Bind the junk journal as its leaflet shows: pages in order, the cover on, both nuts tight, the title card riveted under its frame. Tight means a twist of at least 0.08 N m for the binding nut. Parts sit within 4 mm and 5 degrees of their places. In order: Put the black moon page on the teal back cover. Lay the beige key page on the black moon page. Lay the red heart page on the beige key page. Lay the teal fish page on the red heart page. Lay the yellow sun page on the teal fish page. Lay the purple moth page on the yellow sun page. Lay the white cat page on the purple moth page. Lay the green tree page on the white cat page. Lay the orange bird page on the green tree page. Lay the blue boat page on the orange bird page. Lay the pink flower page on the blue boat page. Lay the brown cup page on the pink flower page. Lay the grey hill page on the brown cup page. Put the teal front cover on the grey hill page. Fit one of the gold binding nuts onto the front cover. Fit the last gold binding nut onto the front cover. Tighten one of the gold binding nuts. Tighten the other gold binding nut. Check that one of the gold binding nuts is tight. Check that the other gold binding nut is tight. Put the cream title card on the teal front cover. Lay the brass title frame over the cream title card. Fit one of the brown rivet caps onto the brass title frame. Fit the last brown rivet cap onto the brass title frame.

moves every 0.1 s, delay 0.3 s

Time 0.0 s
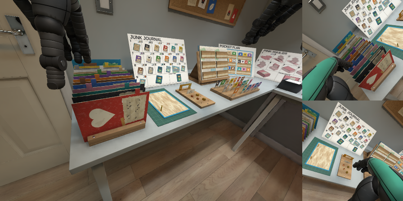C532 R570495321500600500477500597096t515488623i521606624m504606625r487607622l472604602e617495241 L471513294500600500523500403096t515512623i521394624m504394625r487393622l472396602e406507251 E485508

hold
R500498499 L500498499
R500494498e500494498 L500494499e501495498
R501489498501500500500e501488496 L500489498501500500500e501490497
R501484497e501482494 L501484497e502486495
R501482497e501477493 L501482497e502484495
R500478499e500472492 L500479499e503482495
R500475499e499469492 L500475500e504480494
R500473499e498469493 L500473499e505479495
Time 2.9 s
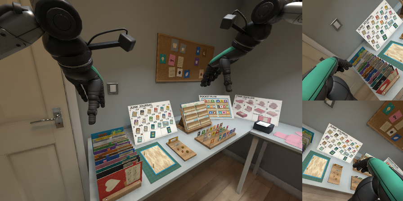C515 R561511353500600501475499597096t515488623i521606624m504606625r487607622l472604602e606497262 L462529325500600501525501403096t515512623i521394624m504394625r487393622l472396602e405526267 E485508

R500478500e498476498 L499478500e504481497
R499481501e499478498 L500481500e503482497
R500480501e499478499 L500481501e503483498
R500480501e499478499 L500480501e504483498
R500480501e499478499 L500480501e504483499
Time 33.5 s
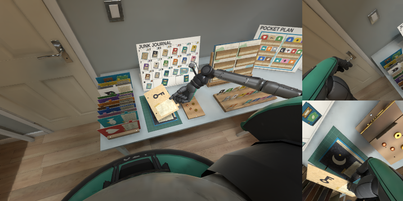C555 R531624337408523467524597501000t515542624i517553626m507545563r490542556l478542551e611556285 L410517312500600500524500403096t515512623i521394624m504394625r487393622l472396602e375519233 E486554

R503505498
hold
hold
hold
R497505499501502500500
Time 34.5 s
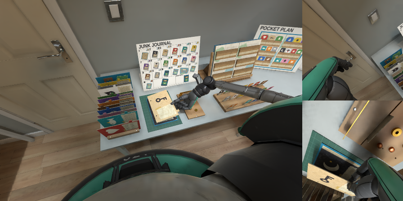C556 R533633335404515478517598491000t515542624i517553626m507545563r490542556l478542551e611559283 L410517312500600500524500403096t515512623i521394624m504394625r487393622l472396602e375519233 E486554

R498504499
R498504499500501500500
R499505500
R500505500t503509498r500501500
R500503500
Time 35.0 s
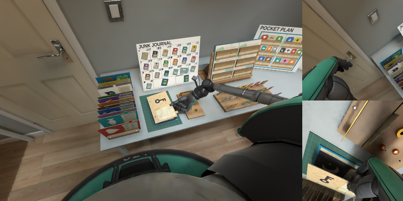C556 R532637335403515478517598491000t515542624i517553626m507545563r490542556l478542551e610561283 L410517312500600500524500403096t515512623i521394624m504394625r487393622l472396602e375519233 E486554

R500501500
hold
hold
Rt501505498i500495498
Rt500500499i500499500
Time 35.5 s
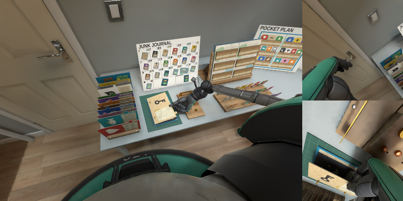C556 R532639335403515479517598491000t515542625i517553626m507545563r490543556l478542550e609562283 L410517312500600500524500403096t515512623i521394624m504394625r487393622l472396602e375519233 E486554

Rt500499500i500501500
Rt500499500i500502500
Rt500498500
Rt501498500i500503500
Rt500494500i499505500m500499504r500498503l500499503
Rr500497504
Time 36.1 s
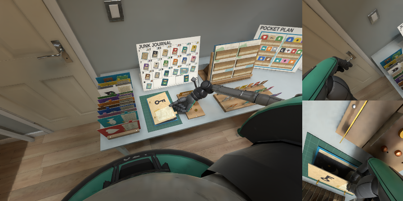C556 R532639335403515479517598491000t515540625i516556626m507545563r490543556l478542550e609562283 L410517312500600500524500403096t515512623i521394624m504394625r487393622l472396602e375519233 E486554

Rt500497500m500499508r500498506l501498506
Rr500500504l500499503
R503499501m500501504r500500502
R509498502m500500502r500500502l500500502
R513492503502498499500m500500502r500500502
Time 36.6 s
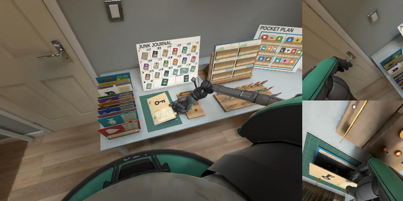C556 R532639335403515479517598491003t515534625i516561626m507543570r490540561l478540555e609562283 L410517312500600500524500403096t515512623i521394624m504394625r487393622l472396602e375519233 E486554

R515483504504496498500r500500502
R510473502507493496500m500500501r500500502l501500502
R500467497511490494500i500499500
R491466493513488493500
R485470491513487493500
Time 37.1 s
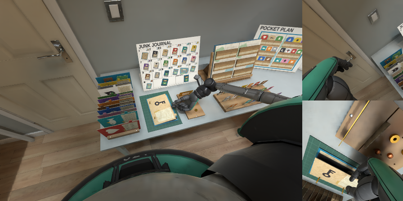C556 R537635336404517477518598494003t515534625i515561626m507543573r490541564l478540558e612559282 L410517312500600500524500403096t515512623i521394624m504394625r487393622l472396602e375519233 E486554

R481473489513487493500
R477475487512488494500
R476477486512488494500
R475479485513487493500
R474479483513487493500
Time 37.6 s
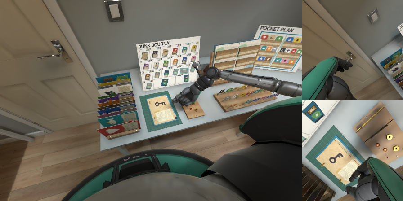C555 R531618331415537462530592524003t515534625i516560626m507543574r490540566l479540559e617548281 L410517312500600500524500403096t515512623i521394624m504394625r487393622l472396602e375519233 E486554

R474478483513488493500l500499500
R474478484513488493500
R475481485513488494500
R475483486512488494500e486507517
R474485486512488493500
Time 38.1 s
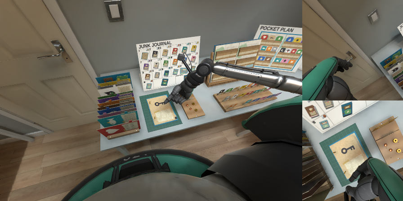C555 R520608323429556456532580550003t515534625i516560626m507543574r490540566l479539559e615548283 L410517312500600500524500403096t515512623i521394624m504394625r487393622l472396602e375519233 E486554

R474486486513488493500
R474488486513487493500
R473490486513487493500
R473491486513488493500
R473494486513488493500
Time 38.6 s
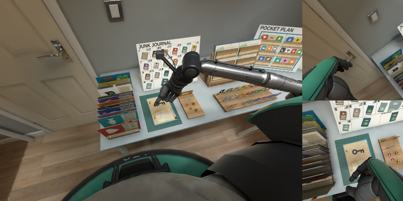C556 R507600316447574458528561574003t515534625i516560626m507543574r490540566l479539559e607552292 L410517312500600500524500403096t515512623i521394624m504394625r487393622l472396602e375519233 E486554

R473497486513488493500
R474500487513488493500
R474501488512488493500e462503518
R474502488513488493500e461501517
R474503488513488493500
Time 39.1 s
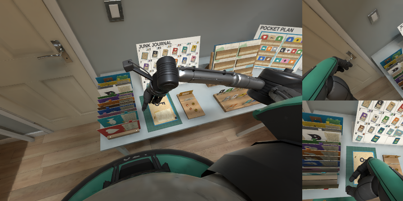C556 R493597309467589468515538591003t515534625i516560626m507543574r490540566l479539559e589560304 L410517312500600500524500403096t515512623i521394624m504394625r487393622l472396602e375519233 E486554

R474505488513488493500
R475504488513487493500
R475505488513488494500
R473509487513488494500
R474514488511489494500e462498502
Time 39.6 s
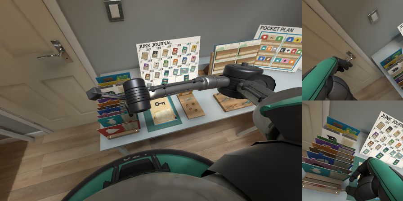C556 R480599303485598485497514599003t515534625i516560626m507543574r490540566l479539559e568561313 L410517312500600500524500403096t515512623i521394624m504394625r487393622l472396602e375519233 E486554

R479518491508492496500e471499499
R486517494505496498500
R492513496502498499500
R496509498
hold
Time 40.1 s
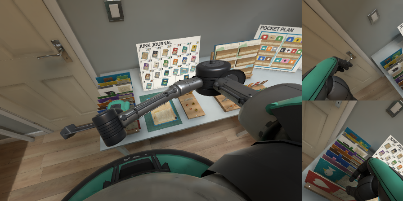C556 R466606298498600506476494597003t515534625i516560626m507543574r490540566l479539559e546561314 L410517312500600500524500403096t515512623i521394624m504394625r487393622l472396602e375519233 E486554

hold
hold
R500505500
R500511499
R501513499
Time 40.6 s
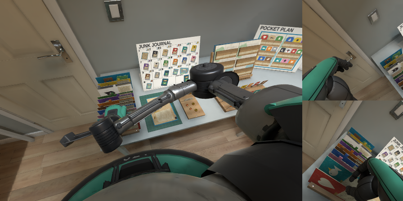C556 R464609297499600506475493597003t515534625i516560626m507543574r490540566l479539559e545562313 L410517312500600500524500403096t515512623i521394624m504394625r487393622l472396602e375519233 E486554

R500512500
R500510500
R500508499
R500506499
R500504500
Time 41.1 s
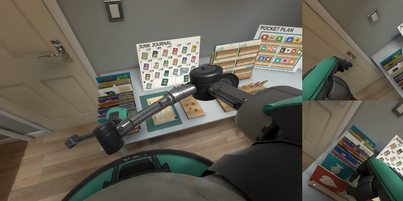C556 R464615297499600506475493597003t515534625i516560626m507543574r490540566l479539559e546564312 L410517312500600500524500403096t515512623i521394624m504394625r487393622l472396602e375519233 E486554

R500502500
hold
hold
Rt500505500i501496500
Rt500507500i501494500
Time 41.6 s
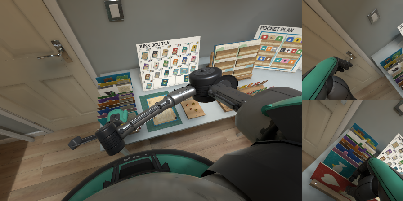C556 R464617297499600506475493597003t515534625i516560626m507543574r490540566l479539559e546565312 L410517312500600500524500403096t515512623i521394624m504394625r487393622l472396602e375519233 E486554

Rt500507500i501494500
Rt500505499i501494499
R500498500t500507498i501494498
R500488500t500510496i501490496m500500497r500500497l501500498e498493503
R500474500t501510496e497489505
R500459500m500500497r500500497l501500497e496486507
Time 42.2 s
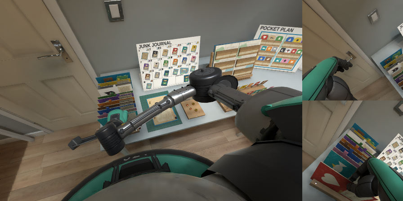C556 R464617297499600506475493597000t515540625i517554626m507543574r490540566l479539559e546565312 L410517312500600500524500403096t515512623i521394624m504394625r487393622l472396602e375519233 E486554

R500449500m500500497r500500497e494484507
R500445500t501509497m500500497r500500497l501500497e492474510
R502446500500500500500e491460513
R507451503498503501500m500500497r500500497l500500498e500453514
R514459507494506503500e513456511
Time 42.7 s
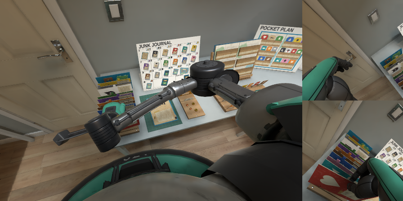C556 R464601297498600506475493597000t515541624i516553625m507544570r490540562l479539556e544559314 L410517312500600500524500403096t515512623i521394624m504394625r487393622l472396602e375519233 E486554

R522478511490509504500m500500497r500501497l500501498e531467509
R527497514488511505500e540486504
R529505516487513506500m500501498l500501499e548503500
R530507516487513506500m500501498r499501499l500501499e549512495
R530508516487513506500e549512491
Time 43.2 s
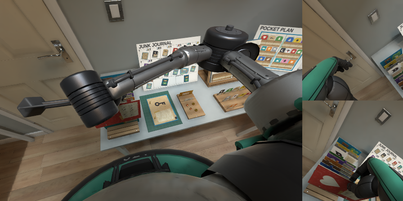C555 R471579300493600497485502599000t515541624i516553625m507544565r491541558l479539553e554538321 L410517312500600500524500403096t515512623i521394624m504394625r487393622l472396602e375520233 E486554

R528508516487513506500e548510488
R528508515487513506500r500502499l500501499e547507485
R529508515487512506500
R530508515487512506500
R530508515488512506500
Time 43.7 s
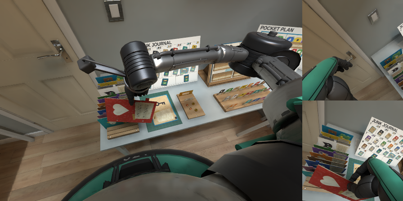C556 R485582307480596478505523597000t515541624i516553625m507545563r490542557l479541551e574543317 L410517312500600500524500403096t515512623i521394624m504394625r487393622l472396602e375519233 E486554

R529510515488513506500
R527512515488513506500
R526512515488512506500
R525512514488512506500
R525514513488512506500
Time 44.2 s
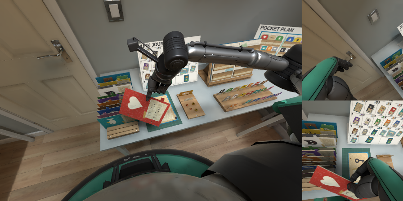C556 R500587314462585464523547585000t515541624i516553625m507545563r490543556l478542551e597544305 L410517312500600500524500403096t515512623i521394624m504394625r487393622l472396602e375519233 E486554

R524516513488512506500
R522517513488512506500
R520519513488512506500
R519521513488512506500
R518522512488512506500
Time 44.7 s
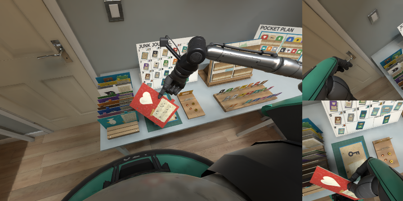C556 R513594322444570457533567566000t515541624i516553625m507545563r490543556l478542551e610543292 L410517312500600500524500403096t515512623i521394624m504394625r487393622l472396602e375519233 E486554

R516523511489511506500
R515524511489511506500
R514524511489511505500
R513525511489511505500t502509497
R512527511489512505500
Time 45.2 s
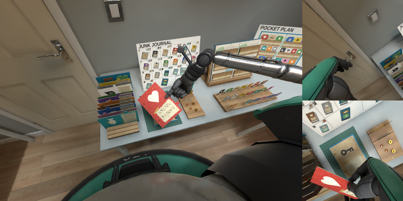C556 R522605328427553457536584541000t515541624i516553625m507545563r490543556l478542551e614543286 L410517312500600500524500403096t515512623i521394624m504394625r487393622l472396602e375519233 E486554

R511528511489512506500
R510527511489511506500e494510504
R509527511489511505500e492511506
R507524509490510504500
R506521506492508504500
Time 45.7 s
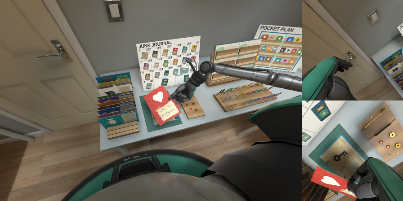C556 R528618334414536464533593514000t515541624i516553625m507545563r490543556l478542551e613548286 L410517312500600500524500403096t515512623i521394624m504394625r487393622l472396602e375519233 E486554

R505515504495506503500
R503510503497504501500
R502504502
hold
R500500500500500500500
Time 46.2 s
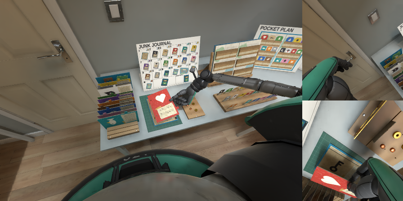C556 R532630339406523474525597494000t515541624i516553625m507545563r490543556l478542551e610554288 L410517312500600500524500403096t515512623i521394624m504394625r487393622l472396602e375520233 E486554

hold
hold
R498501499500501501500
R496503499501501501500
R496504499
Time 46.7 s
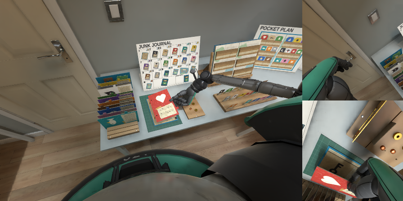C555 R532631340406523475525596492000t515541624i516553625m507545563r490543556l478542551e609555289 L410517312500600500524500403096t515512623i521394624m504394625r487393622l472396602e375520233 E486554

R498505499
R499505499
R498505499
R498505499
R499505499
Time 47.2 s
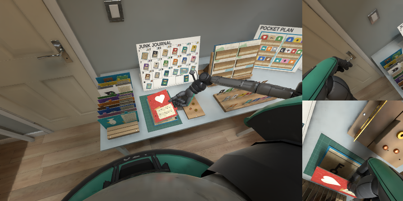C555 R531633339405522476524597493000t515541624i516553625m507545563r490543556l478542551e609556289 L410517312500600500524500403096t515512623i521394624m504394625r487393622l472396602e375520233 E486554

R500505500t503509497i501492497
R500505500
R500503500
hold
hold
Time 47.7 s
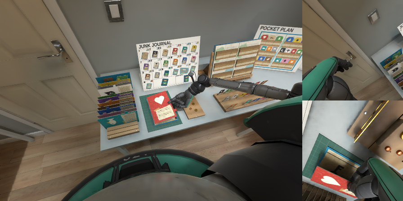C555 R530636339405522476524597493000t515541624i516553625m507545563r490543556l478542551e608557289 L410517312500600500524500403096t515512623i521394624m504394625r487393622l472396602e375520233 E486554

Rt502507498i501494498
Rt500502499i500498499
Rt500499500i500501500
Rt500499500i500501500
Rt501498500i500502500
Rt501498500i500502500
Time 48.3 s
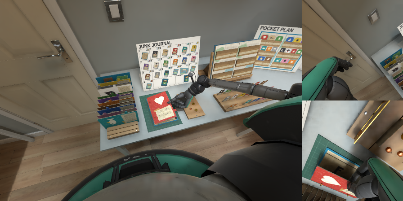C555 R530637339405522476524597493000t515541624i516554625m507545563r490543556l478542551e607558289 L410517312500600500524500403096t515512623i521394624m504394625r487393622l472396602e375520233 E486554

Rt500495500i499505500m500500502r500499501l500499501
Rr500499502l501497503
Rm500499507r500498506l500499504
Rm500499504r500499504l500499503
R501500500m500498505r500499507l500500505
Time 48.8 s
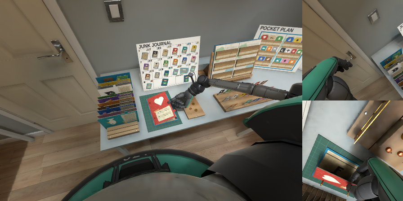C555 R530637339405522476524597493000t515537624i516557625m507545563r490543556l478541551e607558289 L410517312500600500524500403096t515512623i521394624m504394625r487393622l472396602e375520233 E486554

R505498501m499499504r500499505
R510495503r500499503l501500504
R514486504502498499500m500500502r500500501
R513477503505495497500m500501502
R504470500509491495500i500499500
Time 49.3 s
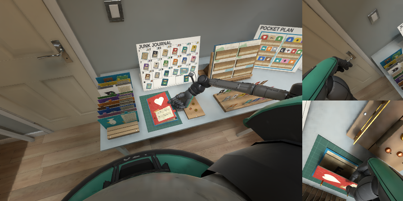C556 R531636339405522476524597493002t515534624i515560626m506542572r490540565l478539558e608557289 L410517312500600500524500403096t515512623i521394624m504394625r487393622l472396602e375519233 E486554

R494467497511489494500t500502500i500497500
R487468494512488494500t500505499i501495499l500500499
R483472491512487494500t500502500i500498500l500499500
R480475490512487494500l500500501
R477478489513487494500l500500501
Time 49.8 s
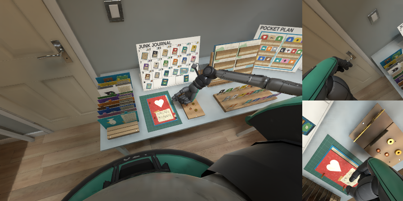C555 R534625340410532469531595508002t515535624i516559626m506543574r490540566l479539560e612550287 L410517312500600500524500403096t515512623i521394624m504394625r487393622l472396602e375519233 E486554

R475480488513487494500t500499500
R474480488512488494500
R474480488512488494500e493497511
R474481488512488494500
R475482487512487493500
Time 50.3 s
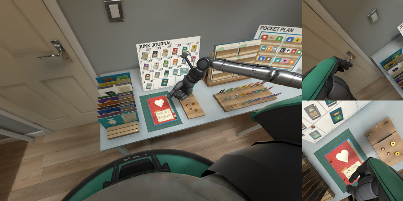C556 R524612334424550459536585537000t515537624i516557626m506543574r490540566l479539560e613546288 L410517312500600500524500403096t515512623i521394624m504394625r487393622l472396602e375520233 E486554

R475484487512487493500
R474486487513488494500
R474487487512488494500
R474488487512487494500
R473489488512487494500
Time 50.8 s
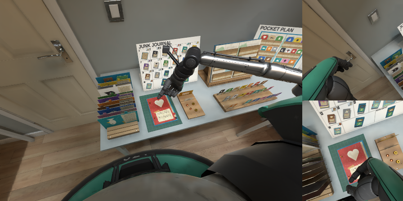C556 R510602327443570457534567566000t515536624i516557626m506543574r490540566l479539560e606547296 L410517312500600500524500403096t515512623i521394624m504394625r487393622l472396602e375519233 E486554

R473491489513488494500
R473494489513488493500e471501521
R474496489512488493500
R474497489512488494500
R474500489512487494500
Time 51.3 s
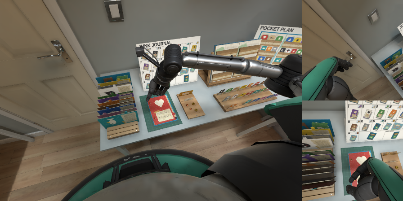C556 R497598321460584463524548584000t515536624i516557626m506543574r490540566l479539560e596549305 L410517312500600500524500403096t515512623i521394624m504394625r487393622l472396602e375519233 E486554

R473502489513487494500
R472503490513488494500
R472503490512488494500e462497512
R473503489512488494500
R474504489513488494500
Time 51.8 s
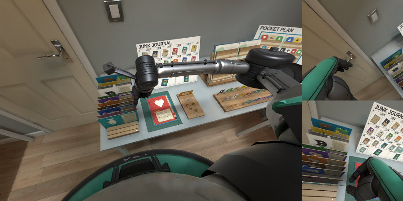C555 R484598316478595477507525597000t515536624i516557626m506543574r490540566l479539560e578550314 L410517312500600500524500403096t515512623i521394624m504394625r487393622l472396602e375520233 E486554

R473507488513488494500
R473511487512488494500
R477516489509490495500
R483519493506494497500
R490517496504497499500
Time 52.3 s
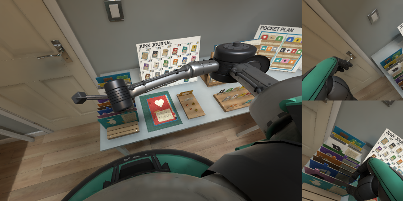C556 R468601310494600499484500599000t515536624i516557626m506543574r490540566l479539560e552549318 L410517312500600500524500403096t515512623i521394624m504394625r487393622l472396602e375519233 E486554

R496512498e493502499
R499506499
hold
hold
R500500500
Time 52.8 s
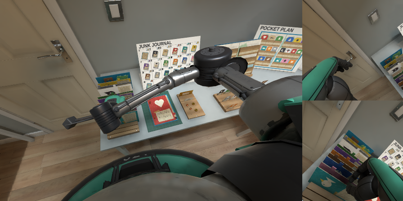C556 R462608308498600507475493597000t515536624i516557626m506543574r490540566l479539560e545551317 L410517312500600500524500403096t515512623i521394624m504394625r487393622l472396602e375519233 E486554

R500501500
R500507500
R499514501
R499515501
R500513501
R500509501
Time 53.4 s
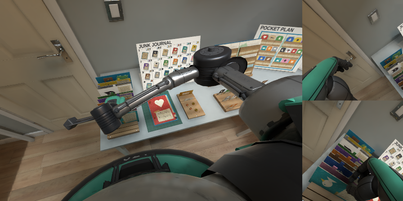C556 R462610308498600507475493597000t515536624i516557626m506543574r490540566l479539560e545552317 L410517312500600500524500403096t515512623i521394624m504394625r487393622l472396602e375519233 E486554

R500506501
R500503500
hold
hold
Rt500503500i500496500
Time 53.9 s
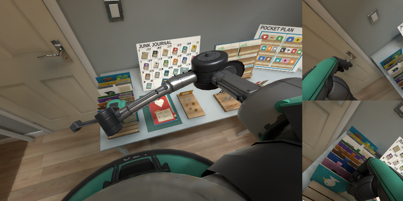C556 R461616309498600507476493597000t515536624i516557626m506543574r490540566l479539560e545555316 L410517312500600500524500403096t515512623i521394624m504394625r487393622l472396602e375519233 E486554

Rt500505500i501494500
Ri501494499
Rt500505500
Rt500503499i500495499l500500499
Rt501507497i502491497m500500498r500500498l501500498
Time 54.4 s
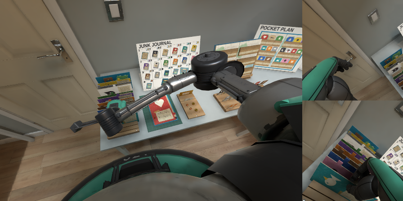C556 R461617308498600507475493597000t515538624i516555626m506543574r490540566l479539560e545555316 L410517312500600500524500403096t515512623i521394624m504394625r487393622l472396602e375519233 E486554

R501498500t501508496i502489496m500500497r500500497l501500497
R500487501t501509497m500500497r500500497
R500473501i501491497m500500497r500500497l501500497e501486504
R500458500m500500497r500500497e500480506
R500448499m500500497r500500497l500500498e500478506
